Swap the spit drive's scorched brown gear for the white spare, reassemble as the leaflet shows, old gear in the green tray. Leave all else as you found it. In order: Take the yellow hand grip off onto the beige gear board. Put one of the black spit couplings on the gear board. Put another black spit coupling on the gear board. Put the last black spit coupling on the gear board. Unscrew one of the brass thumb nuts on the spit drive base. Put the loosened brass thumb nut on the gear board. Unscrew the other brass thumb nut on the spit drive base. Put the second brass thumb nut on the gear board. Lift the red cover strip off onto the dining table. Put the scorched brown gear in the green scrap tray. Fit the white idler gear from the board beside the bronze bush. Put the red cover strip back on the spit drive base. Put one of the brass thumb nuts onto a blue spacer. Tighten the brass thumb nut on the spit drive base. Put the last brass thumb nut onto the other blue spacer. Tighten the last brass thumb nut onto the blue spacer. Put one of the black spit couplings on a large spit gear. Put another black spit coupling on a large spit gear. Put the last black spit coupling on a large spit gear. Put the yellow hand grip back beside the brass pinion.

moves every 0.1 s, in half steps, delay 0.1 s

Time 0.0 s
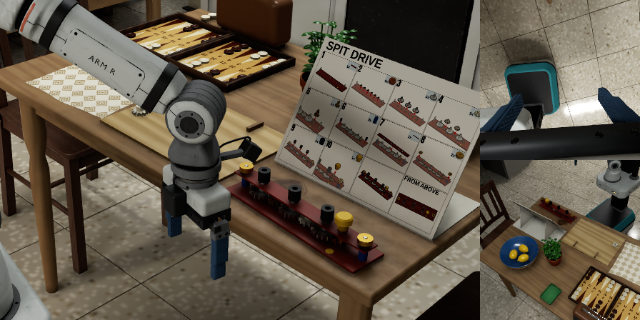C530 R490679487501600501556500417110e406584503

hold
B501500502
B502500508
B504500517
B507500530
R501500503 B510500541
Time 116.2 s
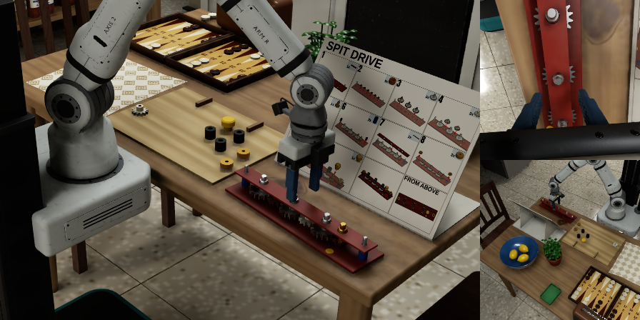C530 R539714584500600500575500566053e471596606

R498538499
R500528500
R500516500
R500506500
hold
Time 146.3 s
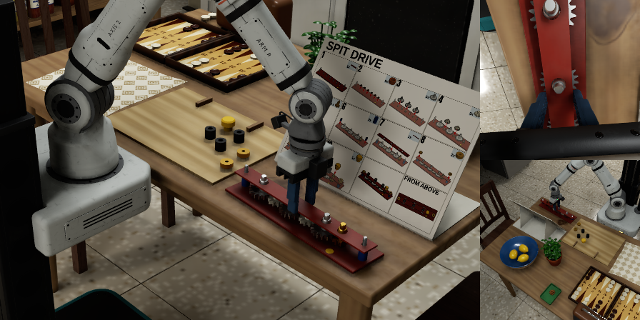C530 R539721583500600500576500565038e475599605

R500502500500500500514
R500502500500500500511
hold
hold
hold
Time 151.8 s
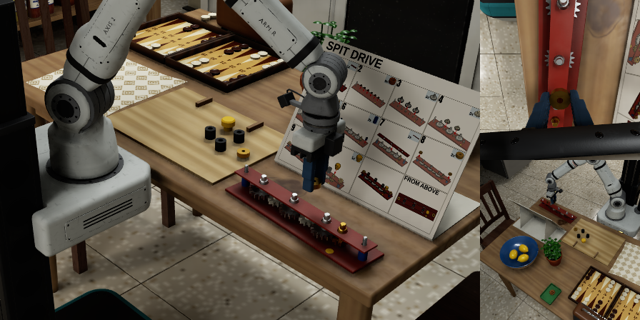C530 R548705574500600501567500575029e474599602

R582490399498514499500
R578490403498514499500
R561498422498512499500
R542506445498508499500
R523504474498504499500
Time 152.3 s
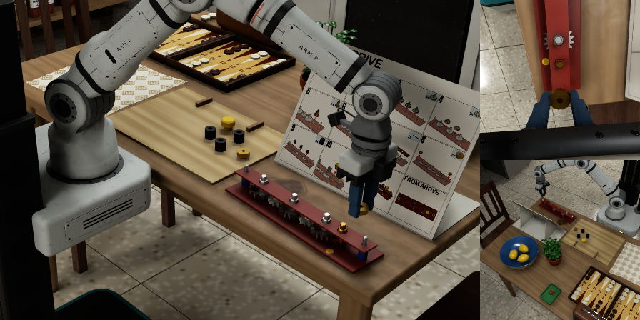C530 R565704553500600500574500567029e488612591

hold
hold
hold
R501520503500492500500
R501538503500482500500
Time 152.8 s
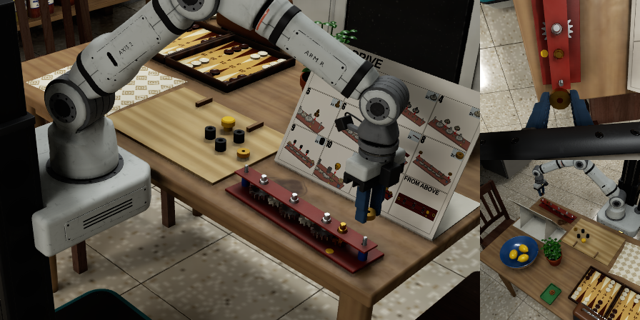C530 R566705552500600500574500568029e489613590

R501550503500478500500
R501546503500480500500
R499538502500488500500
R500528500500494500500
R500522500
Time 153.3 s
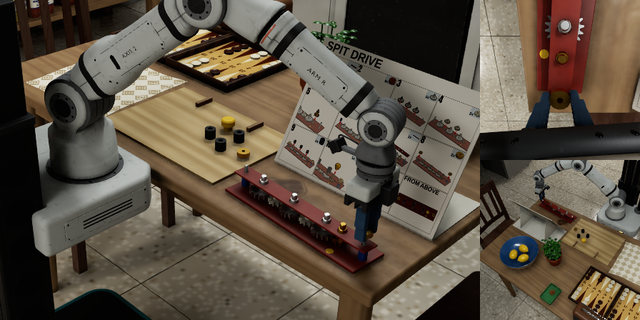C530 R566715552500600500564500577029e491616589

R499522502
R499512502
hold
hold
R499508502502546501500
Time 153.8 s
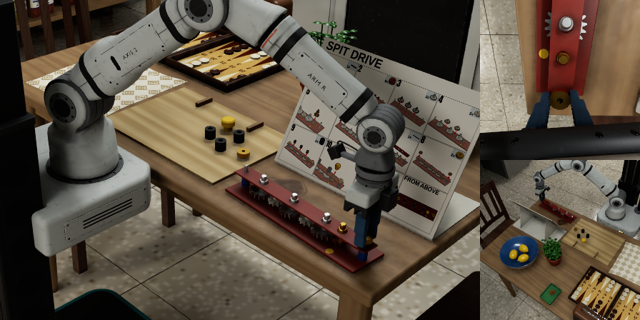C530 R566718552500600499563500577028e492617588

R499508502500594500500
R499508502500618500500
R499506502500618500500
R499506502500618500500
R499506502500618500500
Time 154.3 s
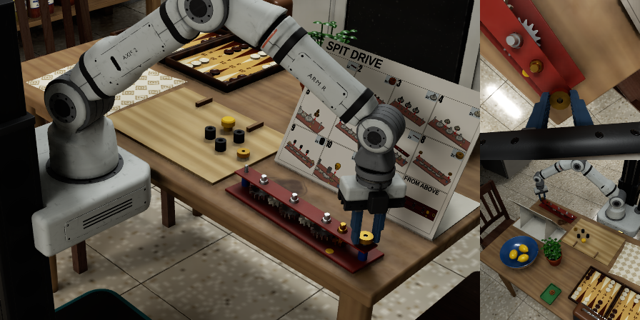C530 R566718552500600500600500506028e492618588

R499506502500620500500
R501506503500620500500
R501506503498620499500
R501506503498618499500
R501506503498618499500
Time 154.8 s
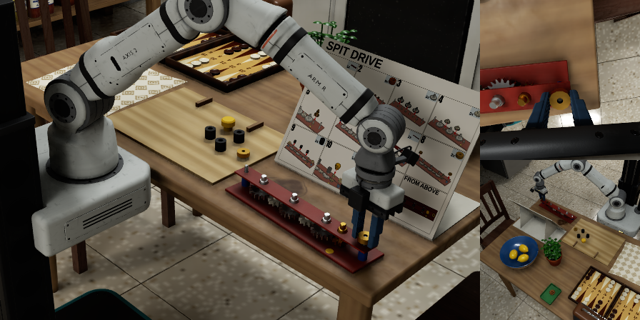C530 R566718552500600500547500412028e492618588

R501506503500620500500
R501504503500620500500
R501504503500618500500
R501504503498618499500
R501504503498620499500
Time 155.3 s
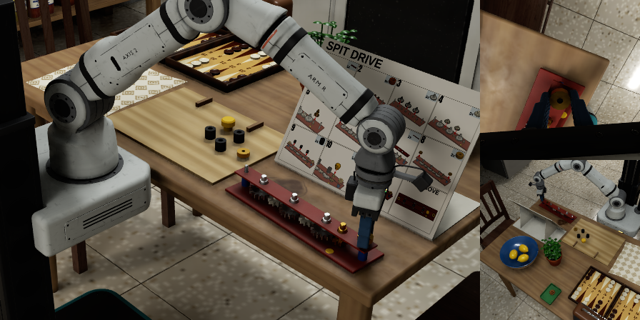C530 R566718552500600500457500410028e492618588

R500504500498620499500
R500504500500618500500
R500504500500618500500
R500504500500620500500
R500504500500620500500
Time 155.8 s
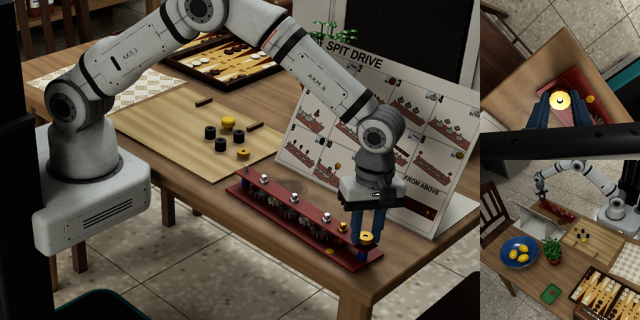C530 R566718552500600500400500491028e492618588

R500504500498620499500
R499502502498620499500
R499502502498618499500
R499502502500618500500
R499502502500620500500
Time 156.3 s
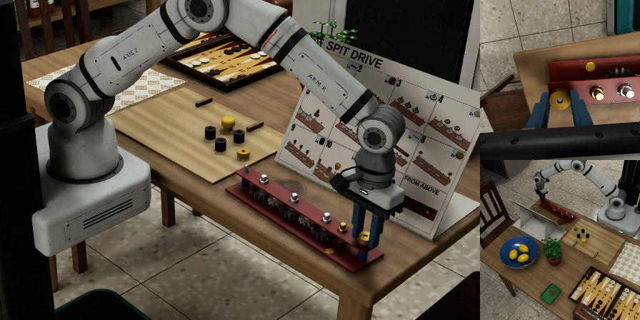C530 R566718552500600500451500587028e492618588

R499502502498620499500
R499502502498612499500
R499502502500572500500
R499502502499530502500
hold
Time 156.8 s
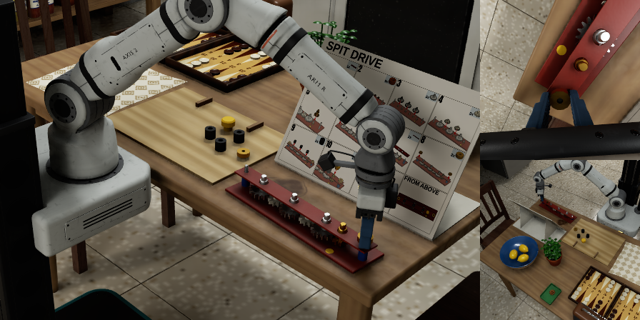C530 R566718552500600500522500598028e492618588

hold
R499502502500502500515
R499502502500500500507
hold
hold
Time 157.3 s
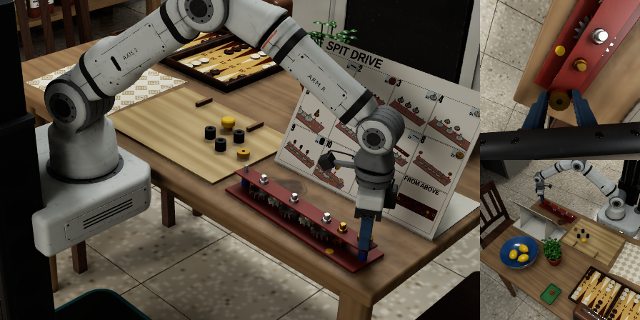C530 R566718552500600500522500597035e492618588

R500498500500494500500
R500498500500452500500
R500500500502406501500
R500500500502380501500
R500500500502376501500
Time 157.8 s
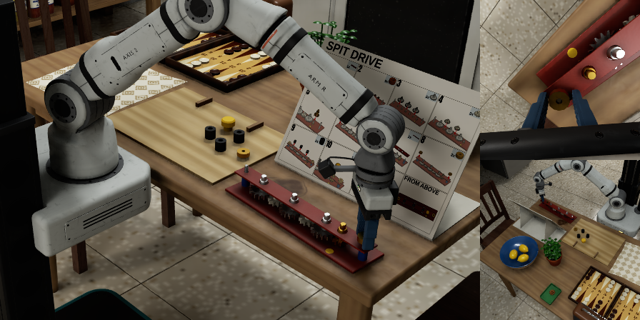C530 R566718552500600500469500595035e492618588

R500498500500376500500
R500500500500374500500
R500500500502374501500
R498500499502376501500
R498500499502376501500
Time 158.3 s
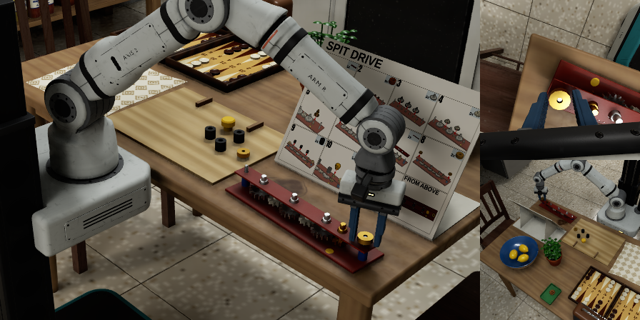C530 R566718552500600500403500525035e492618588

R500500500500374500500
R502500501500374500500
R500498500502376501500
R500498500502376501500
R500500500502376501500
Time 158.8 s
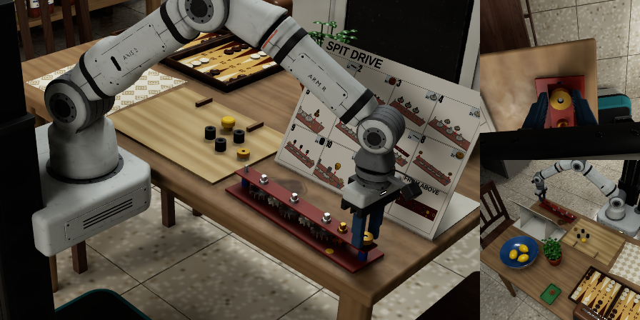C530 R566718552500600500443500418035e492618588

R500500500500374500500
R500500500500374500500
R500500500500374500500
R500500500502376501500
R500500500502376501500
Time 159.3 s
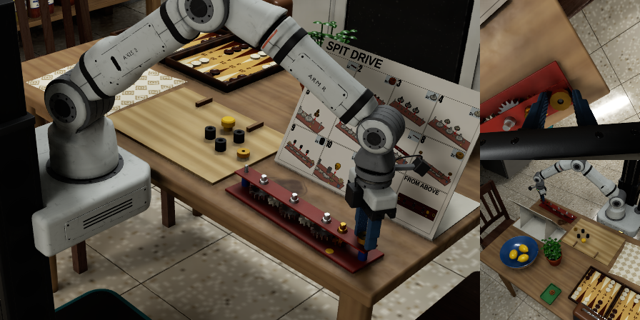C530 R566718552500600500538500407035e492618588

R498498499500376500500
R500498500500374500500
R500498500500374500500
R500500500502376501500
R500500500502376501500
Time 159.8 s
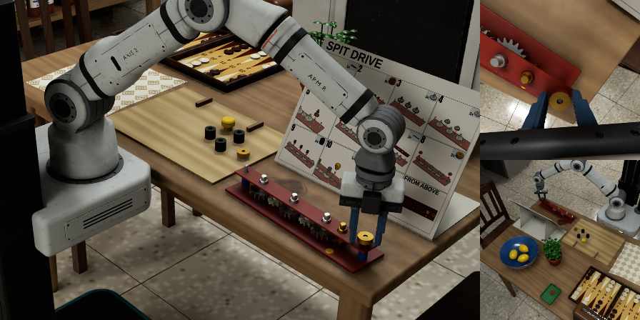C530 R566718552500600500600500492035e492618588

R500500500500374500500
R500500500500382500483
R499498502500424500500
R500500500
hold
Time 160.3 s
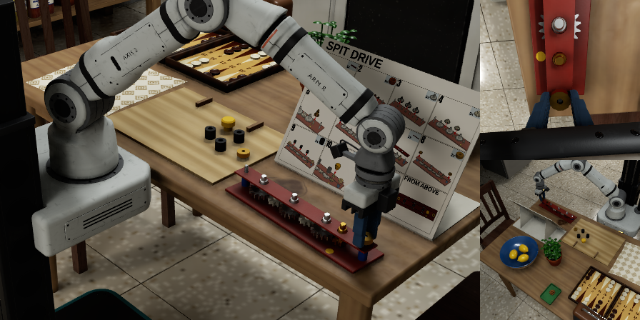C530 R566718552500600500569500573028e492617588

R502500501500508500500
R502500501500550500500
R502500501500594500500
R500500500498620499500
R500500500498626499500
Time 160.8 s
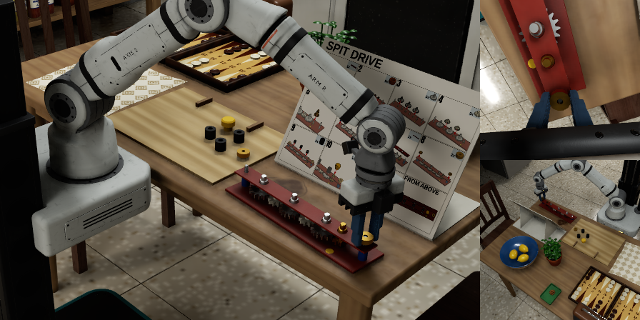C530 R566718552500600500596500527028e492618588

R500500500498628499500
R500500500498626499500
R500500500498626499500
R498500499498624499500
R498500499498624499500
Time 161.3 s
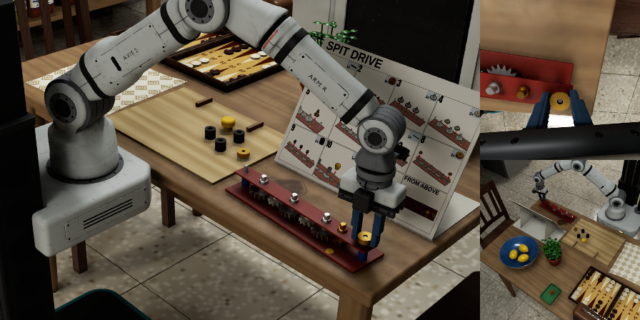C530 R566718552500600500574500433028e492618588

R498500499498626499500
R497500501498626499500
R497500501497626501500
R497500501497624501500
R497500501497624501500
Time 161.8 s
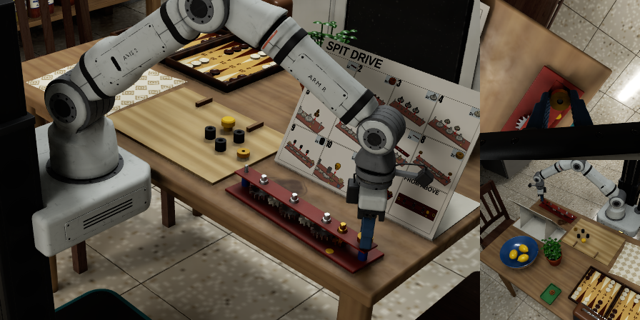C530 R566718552500600500474500404028e492618588

R498500504499626502500
R498500504499626502500
R498500504499626502500
R498500504499624502500
R498500504499624502500
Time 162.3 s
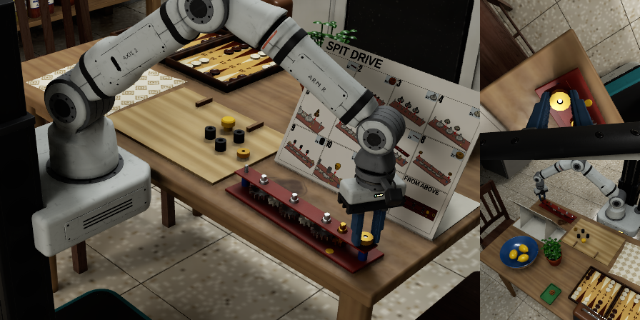C530 R566718552500600500400500491028e492618588

R500500504497626501500
R500500504497626501500
R500500504500624500500
R501500503500624500500
R501500503498626499500
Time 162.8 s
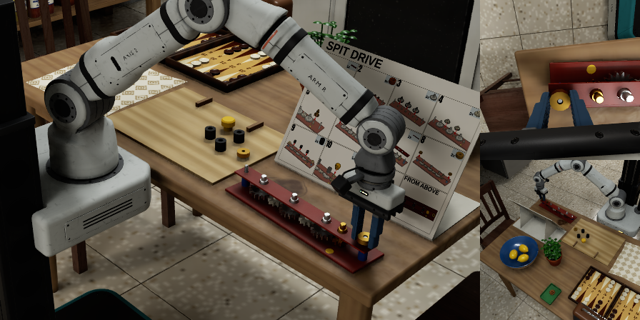C530 R566718552499600500448500585028e493618588

R501500503498626499500
R501500503498616499500
R502500501498576499500
R502500501
R502500501498506499500
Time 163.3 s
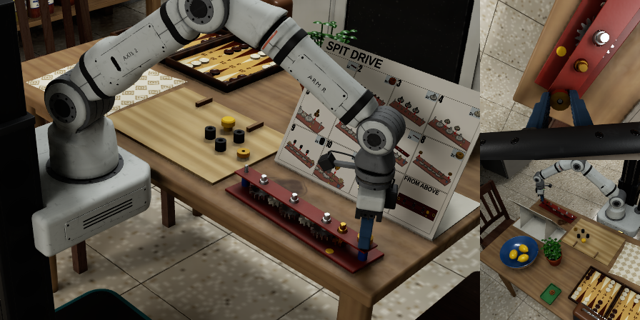C530 R566718552500600501523499597028e492618588

hold
hold
R502500501498500499514
R502500501498500499507
hold
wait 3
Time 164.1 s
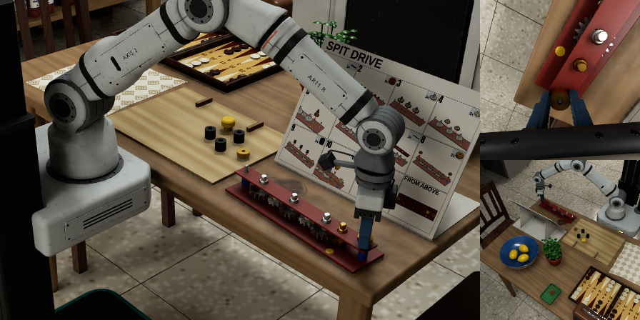C530 R566718552500600501523499597033e492618588

hold
hold
R500500500500490500500
R500500500500450500500
R500500500500406500500
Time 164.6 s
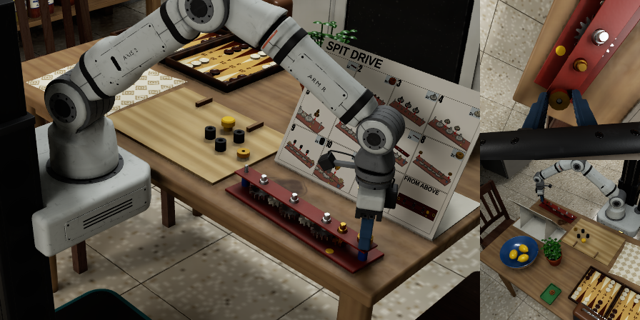C530 R566718552500600500510500599035e492618588

R500500500502380501500
R500500500502376501500
R498500499502376501500
R498498499500376500500
R500498500500374500500
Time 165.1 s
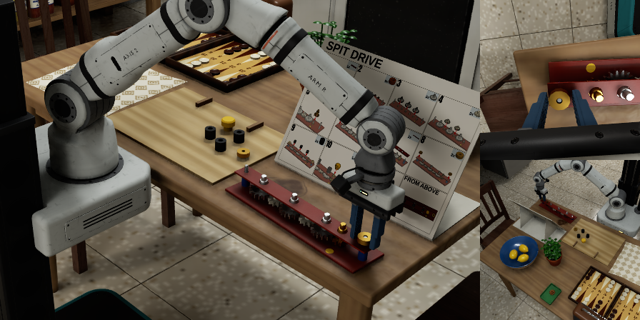C530 R566718552500600500424500565035e492618588

R500500500502374501500
R500500500502374501500
R500500500502376501500
R500500500500376500500
R500500500500376500500
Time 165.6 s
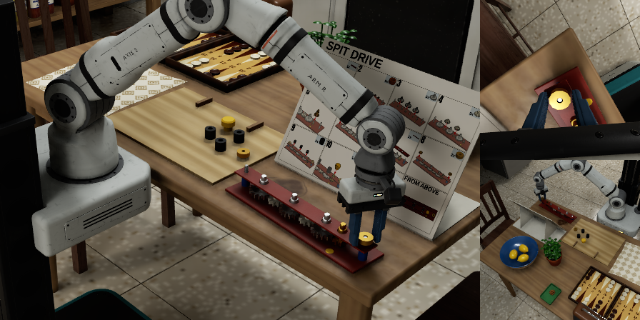C530 R566718552500600500408500461035e492618588

R500500500502374501500
R500498500502374501500
R500500500502374501500
R500500500500376500500
R500500500500376500500
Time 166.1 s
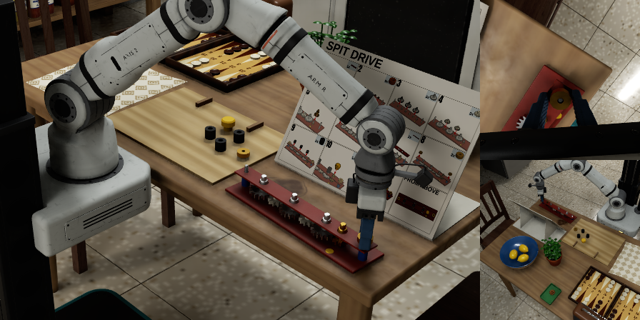C530 R566718552500600500505500400035e492618588

R500500500500376500500
R498500499502374501500
R498500499502374501500
R500500500500376500500
R500498500500376500500
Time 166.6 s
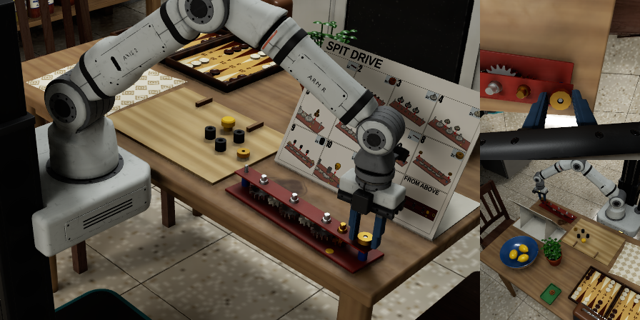C530 R566718552500600500587500450035e492618588

R500498500500374500500
R500500500502374501500
R500500500502376501500
R500500500502384501484
R500500500500424500500
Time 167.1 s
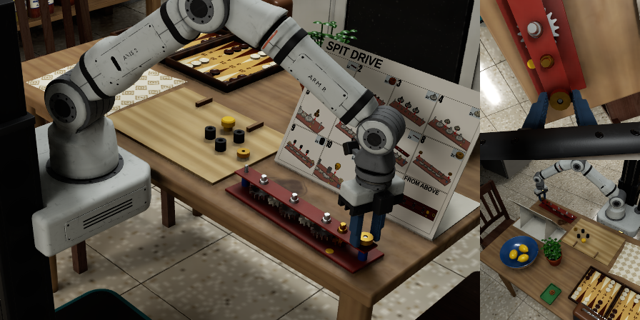C530 R566718552500600500578500563035e492618588

hold
R500500500500494500500
R500500500500508500500
R500500500500550500500
R500500500498594499500
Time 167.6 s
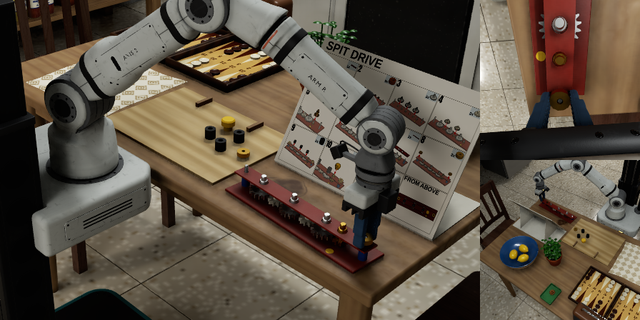C530 R566718552500600500572500569028e492618588

R500500500498620499500
R500500500498624499500
R498500499500626500500
R498500499500626500500
R498500499498626499500
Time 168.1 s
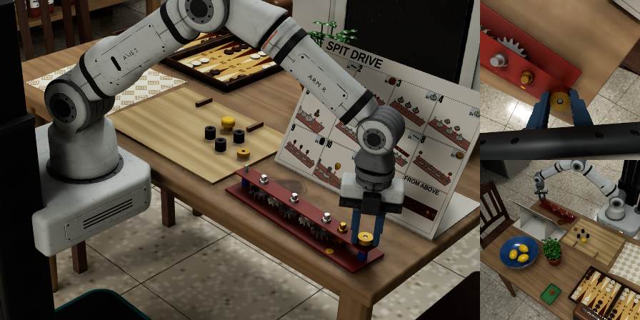C530 R566718552500600500596500472028e492618588

R497500501497624501500
R497500501500624500500
R497500501500624500500
R497500501500626500500
R497500501497626501500
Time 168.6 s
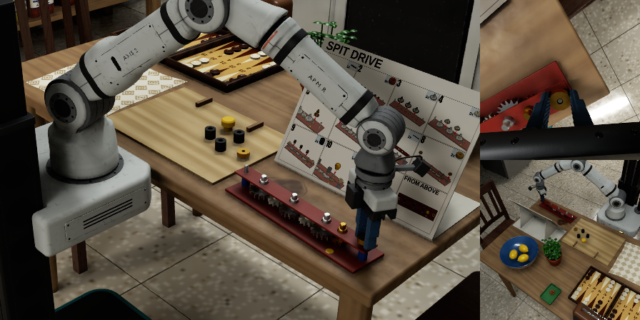C530 R566718552500600500507500400028e492618588

R497500501497626501500
R497500501498624499500
R497500501498624499500
R497500501500626500500
R497500501499626502500
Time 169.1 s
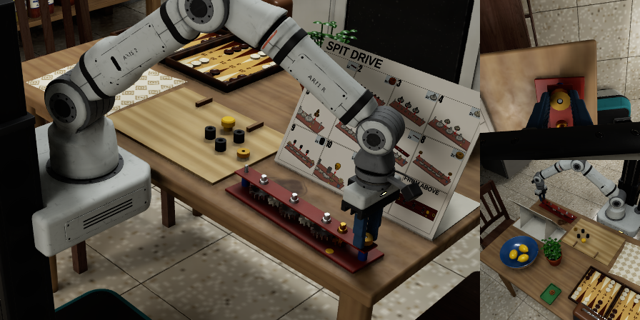C530 R566718552500600500420500440028e492618588

R499500502499626502500
R499500502499624502500
R499500502499624502500
R499500502497626501500
R499500502497626501500
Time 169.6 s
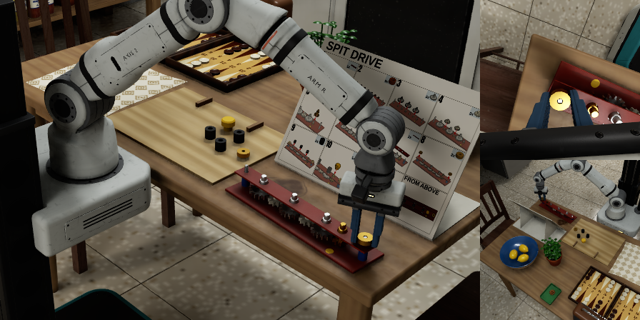C530 R566719552500600500416500555028e492618588

R499500502500624500500
R499500502500624500500
R499500502498626499500
R499500502498618499500
R499500502498576499500
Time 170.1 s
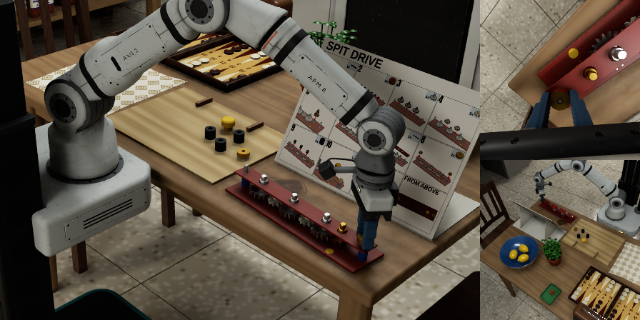C530 R566719552500600500510500600028e492618588

hold
R499500502500506500500
hold
hold
R499500502499498502515
R499500502499498502507
